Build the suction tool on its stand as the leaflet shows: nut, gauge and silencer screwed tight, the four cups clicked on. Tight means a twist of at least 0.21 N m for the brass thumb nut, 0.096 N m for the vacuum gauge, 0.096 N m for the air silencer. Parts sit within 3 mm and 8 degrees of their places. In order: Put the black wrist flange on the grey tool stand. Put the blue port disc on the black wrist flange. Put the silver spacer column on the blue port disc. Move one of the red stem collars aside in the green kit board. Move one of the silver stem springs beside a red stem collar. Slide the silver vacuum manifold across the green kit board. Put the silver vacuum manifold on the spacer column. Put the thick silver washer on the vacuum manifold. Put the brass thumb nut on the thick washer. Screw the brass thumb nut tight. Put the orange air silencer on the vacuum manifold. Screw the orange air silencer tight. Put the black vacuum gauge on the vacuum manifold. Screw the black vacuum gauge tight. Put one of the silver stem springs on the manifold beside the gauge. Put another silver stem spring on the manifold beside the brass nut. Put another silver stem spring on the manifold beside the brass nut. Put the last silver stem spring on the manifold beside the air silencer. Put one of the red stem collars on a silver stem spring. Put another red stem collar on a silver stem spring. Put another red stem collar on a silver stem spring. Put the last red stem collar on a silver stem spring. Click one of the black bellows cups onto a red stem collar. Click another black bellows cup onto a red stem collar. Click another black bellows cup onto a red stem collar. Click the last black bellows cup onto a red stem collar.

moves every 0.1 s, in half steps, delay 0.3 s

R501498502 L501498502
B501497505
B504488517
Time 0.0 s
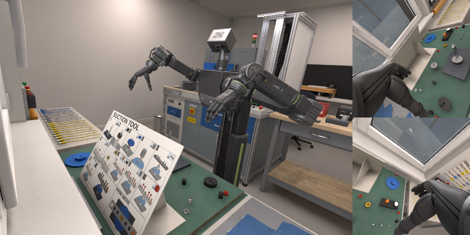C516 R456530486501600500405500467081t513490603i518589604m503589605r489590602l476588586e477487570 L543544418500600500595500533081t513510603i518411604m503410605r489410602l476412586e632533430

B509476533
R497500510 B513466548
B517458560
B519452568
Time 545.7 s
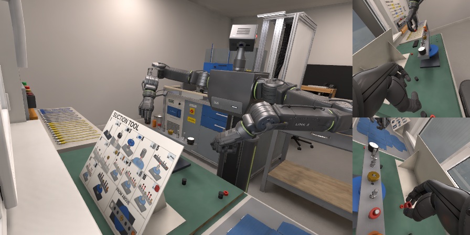C516 R473565465500600500497500400012t512527604i520551605m506552605r491535552l482534547e471508562 L548572404505596526598501478017t514481590i514440592m505463562r492466555l482467550e641528395

R523510506501492498500
hold
hold
hold
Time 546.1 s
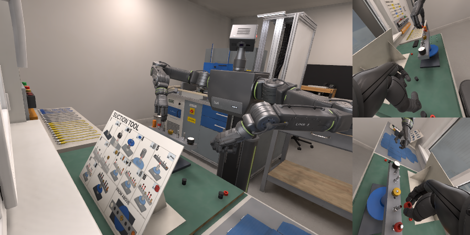C516 R488562467500600500514500401012t512527604i520551605m506552605r491535552l482534547e471507563 L548572404505596526598501478017t514481590i514440592m505463562r492466555l482467550e641528395

hold
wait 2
R499502502
hold
hold
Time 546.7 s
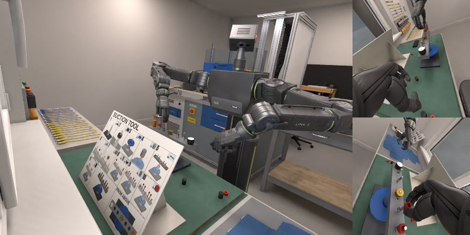C516 R489563467501600500516500401012t512527604i520551605m506552605r491535552l482534547e471507563 L548572404505596526598501478017t514481590i514440592m505463562r492466555l482467550e641528395

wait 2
R501502502
R503504505
R503506505
R505506505
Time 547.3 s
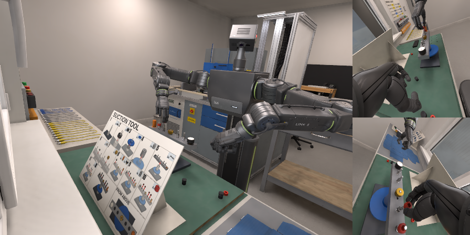C516 R489564467501600500516500401012t512527604i520551605m506552605r491535552l482534547e471507563 L548572404505596526598501478017t514481590i514440592m505463562r492466555l482467550e641528395

R503506503
R501506502
R501506502
R501506502
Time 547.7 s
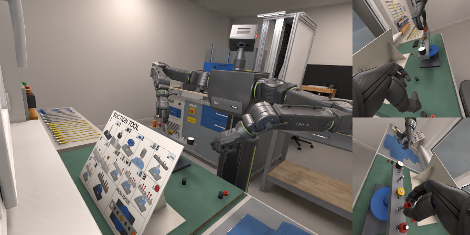C516 R489565468501600500516500401012t512527604i520551605m506552605r491535552l482534547e471508563 L548572404505596526598501478017t514481590i514440592m505463562r492466555l482467550e641528395

R501506502
R502506501
Ri500498500
hold
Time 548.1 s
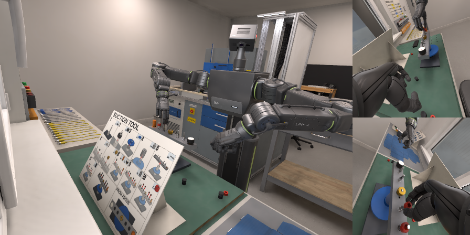C516 R489566468501600500516500401012t512527604i519551605m506552605r491535552l482534547e471508563 L548572404505596526598501478017t514481590i514440592m505463562r492466555l482467550e641528395

R501502502
hold
hold
hold
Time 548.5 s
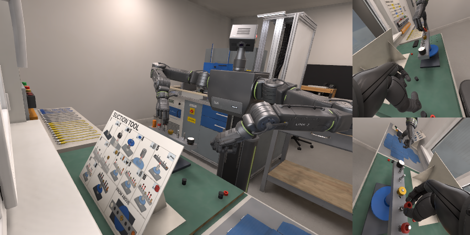C516 R489567468501600500516500401012t512527604i520551605m506552605r491535552l482534547e471508562 L548572404505596526598501478017t514481590i514440592m505463562r492466555l482467550e641528395

hold
R501504502
R499510502
R499514502
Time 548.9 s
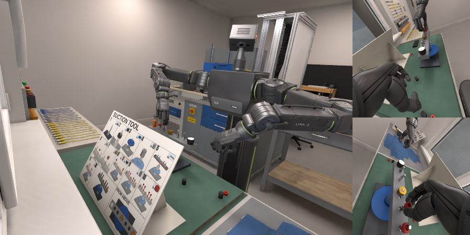C516 R489567468501600500516500401012t512527604i520551606m506552605r491535552l482534547e471508562 L548572404505596526598501478017t514481590i514440592m505463562r492466555l482467550e641528395

R501514502
R501512502
R501510502
R499508502
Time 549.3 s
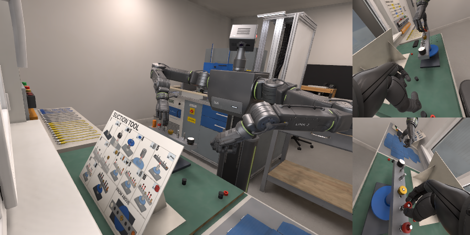C516 R489568468501600500516500401012t512527604i520551606m506552605r491535552l482534547e471509562 L548572404505596526598501478017t514481590i514440592m505463562r492466555l482467550e641528395

hold
hold
hold
Rt501502500m500499500
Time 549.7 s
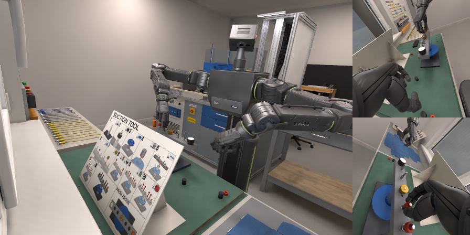C516 R489570468501600500516500401012t512527604i520551606m506552605r491535552l482534547e471510562 L548572404505596526598501478017t514481590i514440592m505463562r492466555l482467550e641528395

Rt500501500i500499500
Rt500499500i500501500m500501500
Rt500499500i500502500
Rt500498500i500502500m500502500
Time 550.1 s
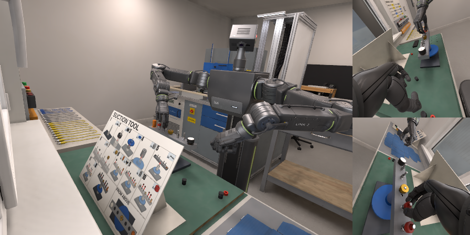C516 R489571468501600500516500401012t512527604i520551606m506552605r491535552l482534547e471510562 L548572404505596526598501478017t514481590i514440592m505463562r492466555l482467550e641528395

Rt500497500i500503500m500503500
Rt500496500i500504500m500504500
Ri500505500r500500501l500500501
Rm500502500r500500502l500499502
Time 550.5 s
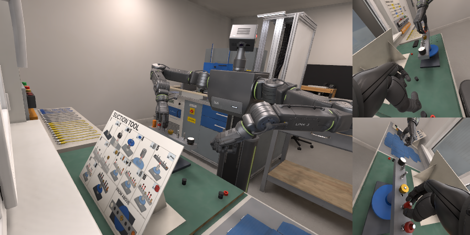C516 R489571468501600500516500401015t512525604i520553606m506554605r491535552l482534547e471510562 L548572404505596526598501478017t514481590i514440592m505463562r492466555l482467550e641528395

Rt500499500
Rt500499500l500499502
Rr500500501
hold
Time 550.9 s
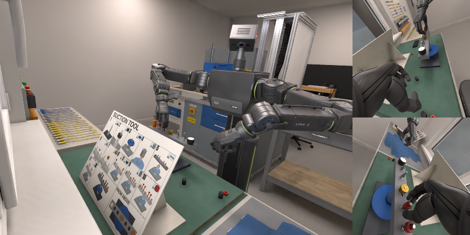C516 R489571468501600500516500401024t512522604i520558606m506558605r491535553l482533548e471510562 L548572404505596526598501478017t514481590i514440592m505463562r492466555l482467550e641528395

hold
R502478501t500498500i500501500m500502500r500499501
R496460499500498500500
R474458482500492500500
R447476465500484500500e494488467
R426510446500474500500
R416538437501468502500
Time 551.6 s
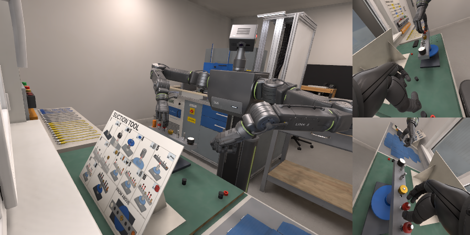C516 R489568467501600500516500401027t512520604i520559606m506559605r491534555l482532550e471509562 L547572404505596526598501478017t514481590i514440592m505463562r492466555l482467550e641528395

R418564436501466502500
R423580439501466502500
R428592445499470502500
R431596448498476501500
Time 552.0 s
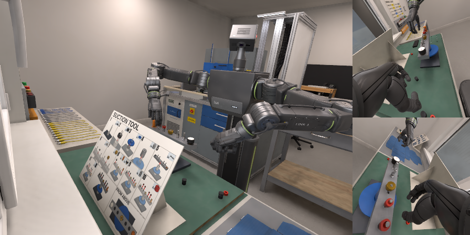C516 R479567460501600501528501404028t512519604i520560606m506560605r491534555l482532550e469509555 L548572404505596526598501478017t514481590i514440592m505463562r492466555l482467550e641528395

R432598452498484501500
R435596459496492501500e515570417
R448582471498496501500
R464564482498498501500
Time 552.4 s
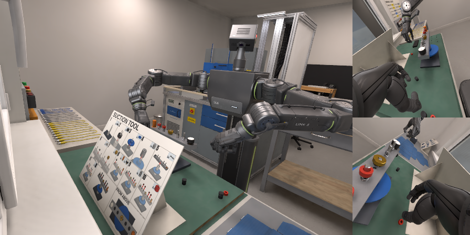C516 R468579451500600502543502410028t512519604i520560606m506560605r491534555l482532550e468520540 L547572404505596526598501478017t514481590i514440592m505463562r492466555l482467550e641528395

R480546490
R490536497
R498522501
hold
